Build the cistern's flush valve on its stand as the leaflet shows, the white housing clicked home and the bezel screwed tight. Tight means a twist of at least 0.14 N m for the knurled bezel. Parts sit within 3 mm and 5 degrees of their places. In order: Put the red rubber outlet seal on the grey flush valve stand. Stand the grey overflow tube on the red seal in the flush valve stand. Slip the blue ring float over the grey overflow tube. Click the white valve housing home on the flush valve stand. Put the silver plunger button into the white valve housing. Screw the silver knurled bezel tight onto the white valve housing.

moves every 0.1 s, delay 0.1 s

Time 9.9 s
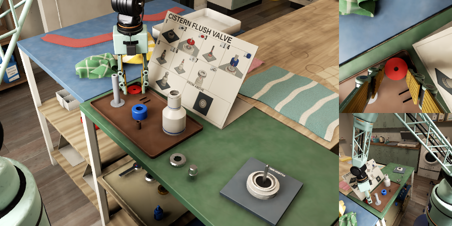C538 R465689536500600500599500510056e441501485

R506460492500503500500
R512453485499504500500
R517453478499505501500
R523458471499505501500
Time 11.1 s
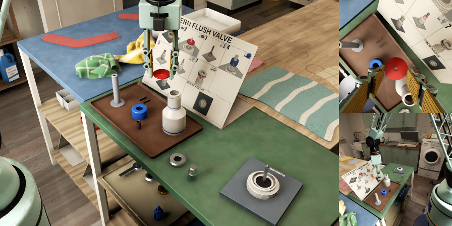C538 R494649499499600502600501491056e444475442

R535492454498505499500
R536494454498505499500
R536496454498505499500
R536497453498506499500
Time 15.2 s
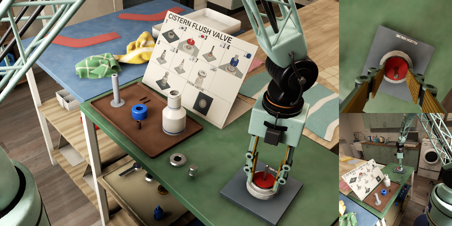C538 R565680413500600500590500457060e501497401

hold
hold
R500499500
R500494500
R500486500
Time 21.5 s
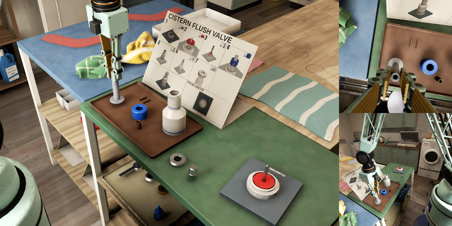C538 R450661517501600501569500428023e425477458

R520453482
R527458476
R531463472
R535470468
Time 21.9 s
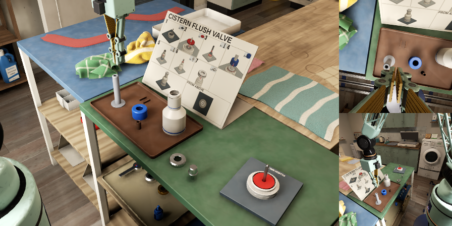C538 R458642511500600502569501428000e422468440

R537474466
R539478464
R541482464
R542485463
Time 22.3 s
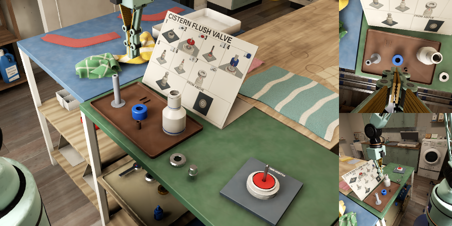C538 R473630497499600502569502428000e424464426

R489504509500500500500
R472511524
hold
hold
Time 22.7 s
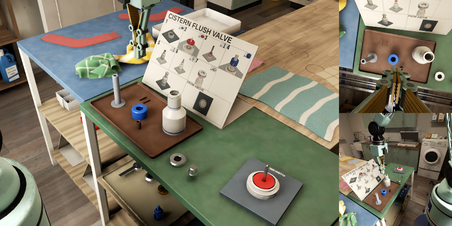C538 R474629496498600503569503428000e425463424

hold
R497503504500500500540
R494506506500500500540
R486511513500500500540
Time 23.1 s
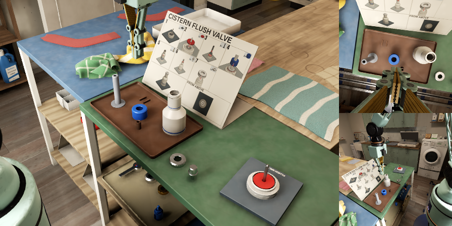C538 R474629496499600502569502428000e424463425

R481517519500500500540
R475521524500500500540
R472525527500500500527
R470528527
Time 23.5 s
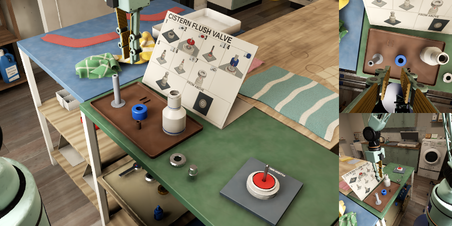C538 R467636503500600501569501428035e424466433

R471529526
R475527523501500501500
R480524518
R488519511
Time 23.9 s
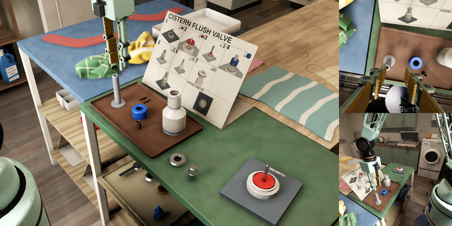C538 R455648514501600500569499428048e423471447

R494513506
R498506501
hold
R500500499
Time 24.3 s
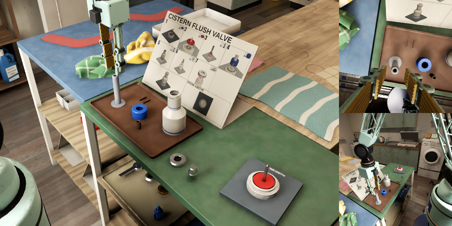C538 R451654517500600500569500428048e423474452

R500500500
R500502500
R500506500
R500513501
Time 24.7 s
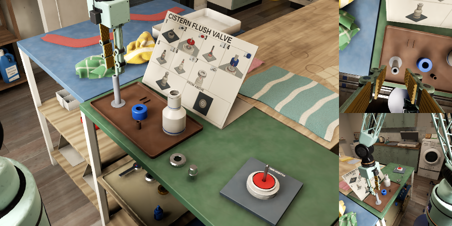C538 R451654517500600501569501428048e423474452

R500522501
R500528501
R500525500
R500516500
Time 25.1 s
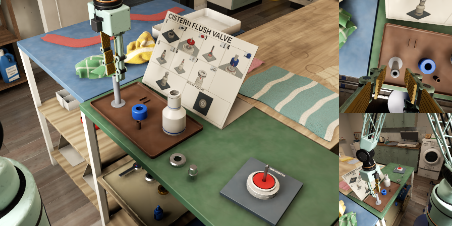C538 R451662517499600501569501428048e426478459

R500507499
hold
hold
R500499500500500500460
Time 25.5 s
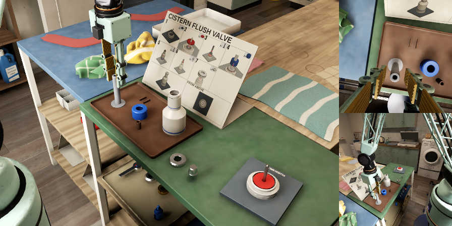C538 R451667517499600501569501428048e428480462

R500500500500500500460
R500500500500500500460
R500500500500500500461
hold
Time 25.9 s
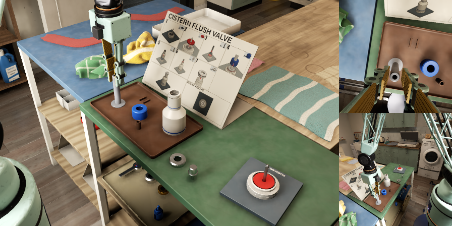C538 R451666517499600501569501428025e428480462

hold
hold
hold
R500494500
R500485500
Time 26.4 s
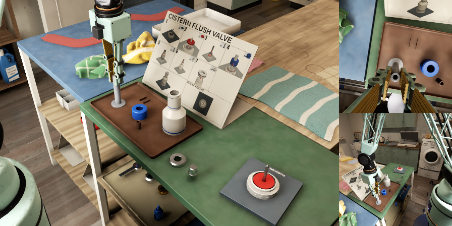C538 R451666517499600501569501428021e428480462

R502471497
R506461494
R513454488
R519454483
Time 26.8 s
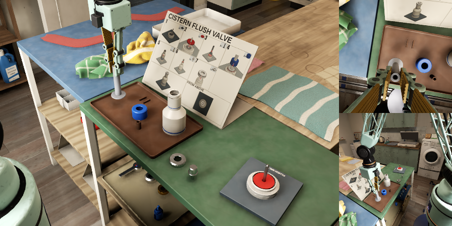C538 R453653515500600502569501428021e425474453

R526457476
R531463472
R535469468
R537474466
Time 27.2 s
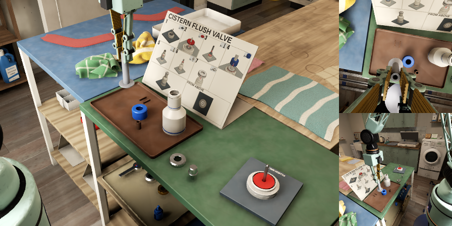C538 R464636505499600503569503428021e423466435

R539478465
R541482464
R542485463
R541487462
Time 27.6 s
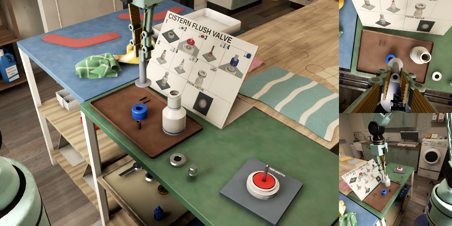C538 R481627491498600503569504428021e426463423

R542490462
R542492461
R543494461
R543495461
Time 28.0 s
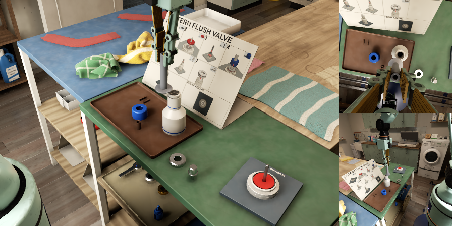C538 R498623476498600503569504428021e430462415

R543497461
R543499461
R543501461
R543502461
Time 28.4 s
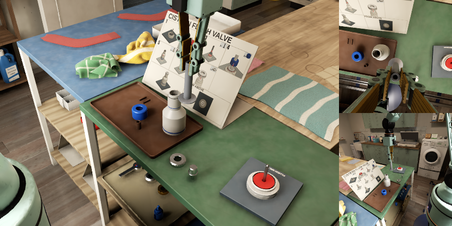C538 R516621460498600503569504428021e438463410

R542502461
R542504461
R543507461
R543508461
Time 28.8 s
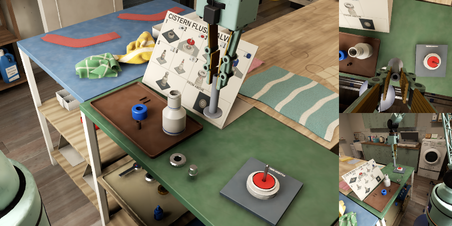C538 R533622445498600503569503428021e448466406

R542510461
R542512461
R542515462
R541517463
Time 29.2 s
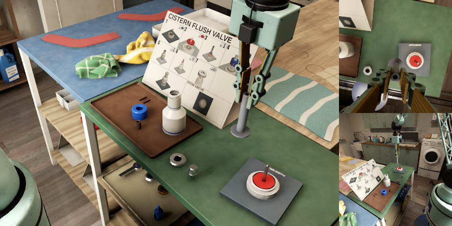C538 R551626429498600502569503428021e460470402

R537521467
R530524472
R520522482
R510517491
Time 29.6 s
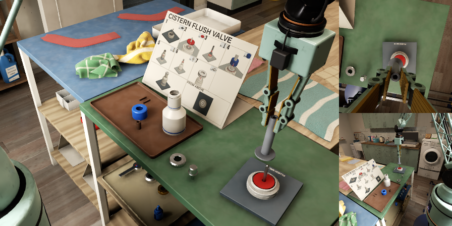C538 R565635417497600502569503428021e474477397

R503509497
hold
hold
hold
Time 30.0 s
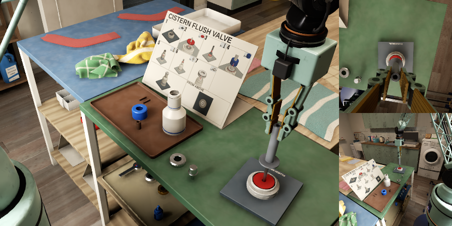C538 R567638415499600501569501428021e477479397

R500504500
R499508500
R499512500
R499515500
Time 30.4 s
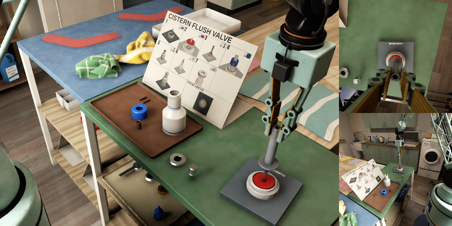C538 R566640415499600501569501428021e478479397

R500520500
R500525500
R500528500
R500527500500500499500
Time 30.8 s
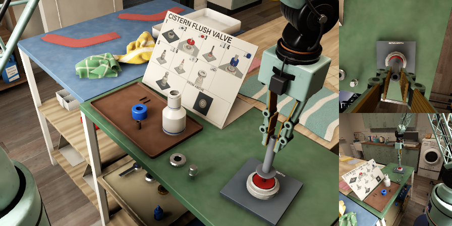C538 R566649415499600501569501428021e482482398

R500520500
R500511500
R500503500
R500501500
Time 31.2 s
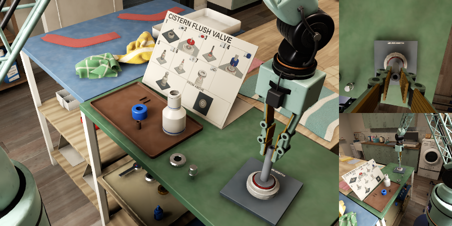C538 R566657415500600501569501428021e487486399

hold
hold
R500500500500500500517
hold
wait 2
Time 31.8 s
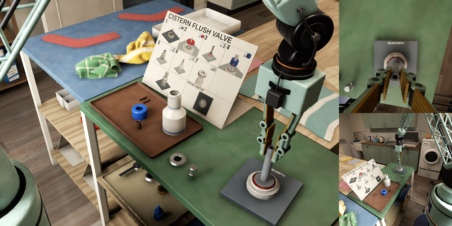C538 R566657415500600501569501428028e487486399

hold
hold
R500497500
R500491500
R499480501500500500539
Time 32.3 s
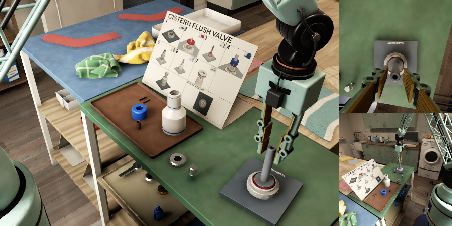C538 R566656415500600501569501428039e487486399

R498470502
R490468509
R477475521
R466483532
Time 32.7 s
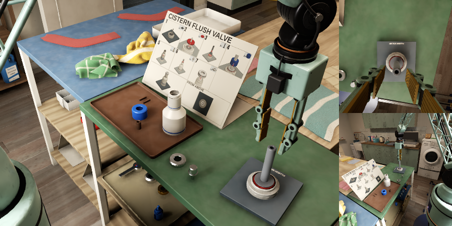C538 R565646417500600501569501428060e480481399

R461487537
R459489538
R458491539
R458492540
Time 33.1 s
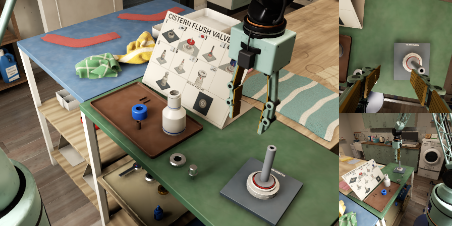C538 R549640430501600500569499428078e466474404

R458494540
R458495540
R457498539
R457499539
